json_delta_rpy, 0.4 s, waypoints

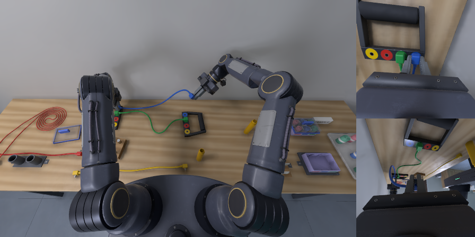R 576 -82 188, -30 64 -71, -91 -42 0, 6. L 613 389 39, 0 0 -100, 100 1 0, 21. Base. Camera 44 1 785, 55 1 -84, 1 -100 0

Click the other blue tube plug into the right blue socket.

{"right": {"position": {"x": 0.5, "y": 0.0, "z": -0.4}, "grip": 0.00}, "left": {"position": {"x": -0.6, "y": 0.4, "z": 8.0}, "rotation": {"roll": -0.3, "pitch": 0.1, "yaw": 0.0}, "grip": 0.29}, "base": {"forward": -0.1, "left": -0.1, "turn_left": 0.0}}
